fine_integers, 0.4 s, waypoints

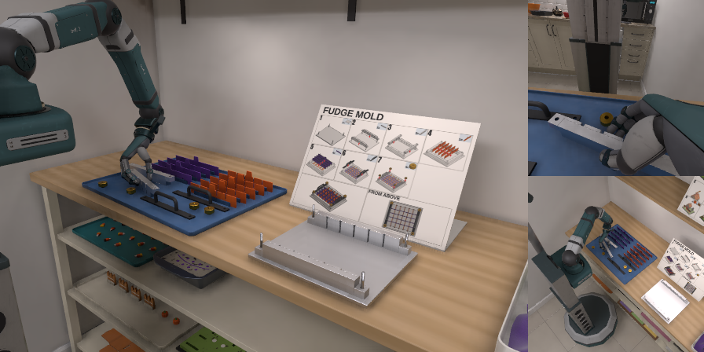R 431 129 883, -5 -56 -83, -95 28 -14, 23, tips 15 28 124, 23 66 125, 7 66 125. Base. Camera -267 -925 1309, 73 60 -33, 63 -77 0
43087,12914,88303,15626,-21841,6282,2309,1474,2796,12396,2345,6638,12498,659,6571,12543,0,0,0

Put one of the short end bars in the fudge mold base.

43204,13046,88302,15646,-21852,6301,1504,1467,3058,12392,2347,5884,12503,662,6384,12553,12,0,0
